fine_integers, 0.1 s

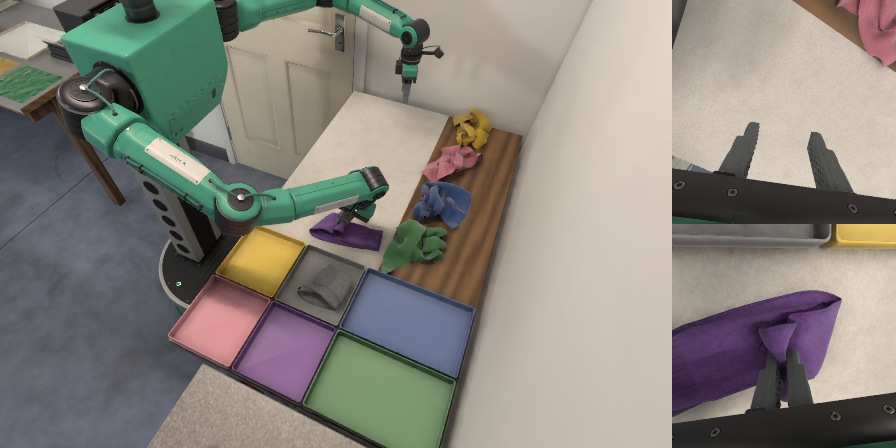R 592 6 46, -38 -7 -92, -92 -11 39, 7. L 604 505 203, -1 -1 -100, 34 -94 0, 50. Base. Camera 894 -696 1013, -26 56 -79, 91 42 0
59185,575,4592,21034,-18587,-3498,740,60394,50479,20299,30875,5462,-100,5003,0,0,0

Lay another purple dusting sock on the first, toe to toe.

59585,419,3518,21262,-17815,-3948,547,60395,50471,20296,30873,5460,-104,5003,0,-15,-4
